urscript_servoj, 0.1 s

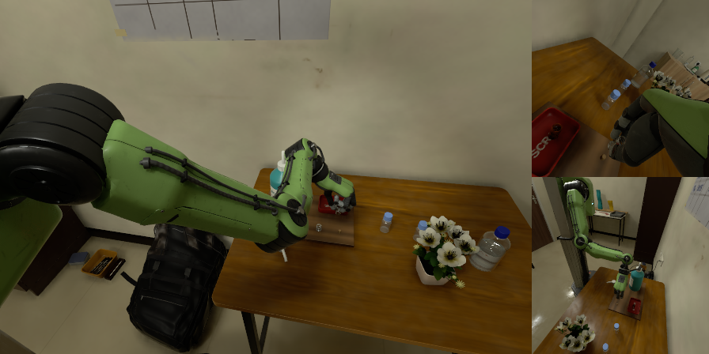R joints 12 41 69 -90 94, 403 -591 110, -3 -5 -100, -29 -96 6, 9, tips 15 33 125, 24 55 125, 7 59 125, -10 41 59. Torso joints 765. Base. Camera -200 -377 729, 78 0 -62, -6 -100 -6
servoj([0.2181, 0.7190, 1.2127, -1.5774, 1.6469])
rq_move(230)
set_thumb([0.015, 0.033, 0.125])
set_index([0.024, 0.055, 0.125])
set_middle([0.007, 0.059, 0.125])
set_ring([-0.010, 0.041, 0.059])
set_torso([0.765])
set_base([0.000, 0.000, 0.0000])

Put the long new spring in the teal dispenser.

servoj([0.2452, 0.7326, 1.2943, -1.6615, 1.5948])
rq_move(255)
set_thumb([0.016, 0.038, 0.123])
set_index([0.023, 0.053, 0.124])
set_middle([0.007, 0.057, 0.124])
set_base([0.000, 0.000, -0.0004])
